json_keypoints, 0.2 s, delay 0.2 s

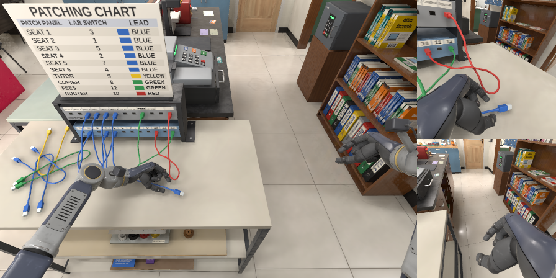R 458 -371 1058, 28 45 -85, 85 -53 0, 15, tips 15 25 124, 15 68 125, 6 43 74, -10 40 66, -22 39 59. L 480 156 859, -23 -67 -71, -94 34 -1, 15, tips 15 -26 124, 15 -68 126, 7 -44 74, -10 -40 66, -21 -39 59. Base. Head 0 47. Camera 113 0 1494, 68 0 -73, 0 -100 0
{"right": {"points": [424.4, -425.4, 1159.8, 443.6, -361.9, 1058.2, 473.3, -380.6, 1058.2], "thumb": [15.4, 25.4, 124.4], "index": [15.3, 67.9, 125.5], "middle": [6.1, 43.0, 73.9], "ring": [-9.8, 40.2, 65.8], "little": [-21.5, 39.1, 59.2]}, "left": {"points": [507.7, 236.3, 944.3, 463.7, 162.0, 859.2, 496.9, 150.1, 859.7], "thumb": [14.6, -25.6, 124.3], "index": [15.3, -68.2, 125.5], "middle": [6.6, -43.5, 74.2], "ring": [-9.6, -40.3, 65.9], "little": [-21.0, -38.9, 59.5]}, "base": [0.0, 0.0, 0.000], "head": [-0.001, 0.820]}

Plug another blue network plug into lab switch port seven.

{"right": {"points": [424.3, -425.3, 1159.8, 443.5, -362.0, 1058.2, 473.2, -380.7, 1058.3], "thumb": [15.5, 25.3, 124.4], "index": [15.1, 67.2, 125.1], "middle": [6.1, 43.1, 74.0], "ring": [-9.8, 40.1, 65.8], "little": [-21.3, 39.2, 59.2]}, "left": {"points": [488.6, 206.3, 924.7, 453.1, 128.7, 838.7, 485.1, 117.0, 842.8], "thumb": [14.8, -26.1, 124.3], "index": [14.7, -67.8, 125.5], "ring": [-9.7, -40.3, 65.6], "little": [-21.1, -39.4, 59.1]}, "head": [-0.004, 0.819]}
